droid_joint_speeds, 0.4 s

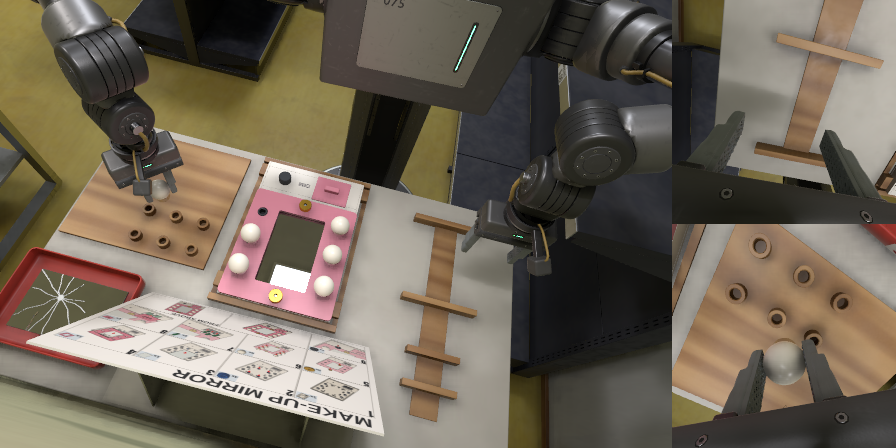R joints 118 62 -123 121 -77 7 104, 420 -420 96, 0 0 -100, 67 -74 0, 35. L joints 116 30 -112 129 -70 12 4, 420 201 132, 0 0 -100, -5 -100 0, 74. Torso joints 664. Base. Camera 779 -81 767, -48 0 -88, -18 98 10

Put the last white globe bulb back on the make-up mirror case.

[-0.07, -0.45, 0.14, 0.42, 0.15, -0.02, 0.86, 0.73, 0.02, 0.00, 0.01, 0.01, 0.00, 0.02, 0.01, 0.32, -0.008, 0.000, 0.000, 0.000]
